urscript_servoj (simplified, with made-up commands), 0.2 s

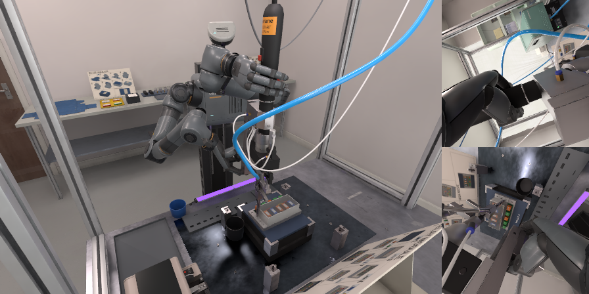R joints 24 33 -9 124 78 -89 153, 538 -55 280, 19 98 -6, 0 -7 -100, 61, tips 17 14 124, 28 93 124, 6 92 125, -14 43 56. L joints 94 6 -50 65 -4 -101 -5, 667 -40 553, 46 85 -28, -89 45 -10, 5, tips 18 -29 122, 24 -54 125, 6 -47 121, -13 -48 120. Torso joints 673. Base. Camera 1160 -344 692, -85 25 -47, 30 95 -3
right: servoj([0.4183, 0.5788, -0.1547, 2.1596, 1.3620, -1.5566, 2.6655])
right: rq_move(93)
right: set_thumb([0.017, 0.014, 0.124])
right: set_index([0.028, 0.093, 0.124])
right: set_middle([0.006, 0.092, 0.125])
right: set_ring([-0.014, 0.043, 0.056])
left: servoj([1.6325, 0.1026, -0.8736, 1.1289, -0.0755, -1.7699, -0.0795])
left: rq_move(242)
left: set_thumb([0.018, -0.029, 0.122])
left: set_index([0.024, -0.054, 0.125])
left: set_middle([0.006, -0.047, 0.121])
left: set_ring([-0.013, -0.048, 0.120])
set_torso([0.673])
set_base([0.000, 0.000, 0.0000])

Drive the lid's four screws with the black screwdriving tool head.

right: servoj([0.4694, 0.5757, -0.1675, 2.1144, 1.3576, -1.5554, 2.6602])
right: rq_move(132)
right: set_thumb([0.019, 0.039, 0.119])
right: set_index([0.027, 0.073, 0.124])
right: set_middle([0.006, 0.071, 0.122])
right: set_ring([-0.013, 0.043, 0.057])
left: servoj([1.6541, 0.1003, -0.8630, 1.0798, -0.0693, -1.7315, -0.0760])
left: rq_move(255)
left: set_thumb([0.020, -0.055, 0.113])
left: set_index([0.022, -0.036, 0.117])
left: set_ring([-0.013, -0.045, 0.119])
set_torso([0.674])
set_base([0.000, 0.000, 0.0001])
